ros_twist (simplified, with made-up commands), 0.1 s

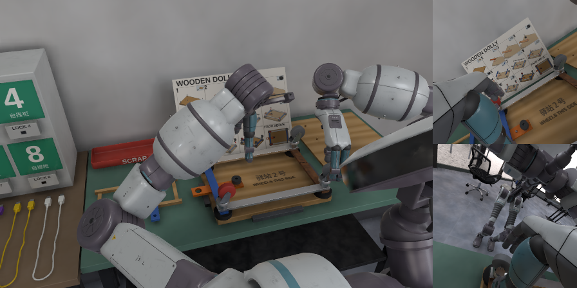R 609 -170 127, 0 0 -100, -96 27 0, 67, tips 21 14 153, 30 102 155, 6 102 155. L 688 86 212, 0 0 -100, -100 0 0, 119, tips 21 14 152, 30 -130 154, 6 -130 154. Base. Camera -89 341 771, 80 -19 -57, -25 -97 -3

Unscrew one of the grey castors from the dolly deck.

right_twist: {linear: {x: 0.018, y: 0.020, z: -0.009}, angular: {x: 0.00, y: 0.00, z: 0.00}}
right_gripper: {position: 0.068}
right_thumb: {thumb_x: 0.000, thumb_y: 0.000, thumb_z: 0.000}
right_index: {index_x: 0.000, index_y: 0.000, index_z: 0.000}
right_middle: {middle_x: 0.000, middle_y: 0.000, middle_z: 0.000}
left_twist: {linear: {x: 0.000, y: 0.000, z: 0.000}, angular: {x: 0.00, y: 0.00, z: 0.00}}
left_gripper: {position: 0.119}
left_thumb: {thumb_x: 0.000, thumb_y: 0.000, thumb_z: 0.000}
left_index: {index_x: 0.000, index_y: 0.000, index_z: 0.000}
left_middle: {middle_x: 0.000, middle_y: 0.000, middle_z: 0.000}
cmd_vel: {linear: {x: 0.000, y: 0.000}, angular: {z: 0.00}}
